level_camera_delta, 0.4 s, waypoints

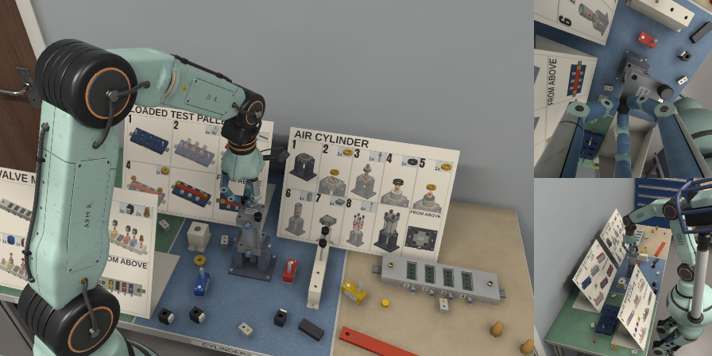R -53 763 779, 0 100 -1, -37 -1 -93, 13, tips 0 -14 146, 13 7 146, -12 7 146. Base. Camera 979, 0 67 74, 100 0 0

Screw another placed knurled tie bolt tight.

R501481499500496499505t500497500i503502500m497502500 B500500500
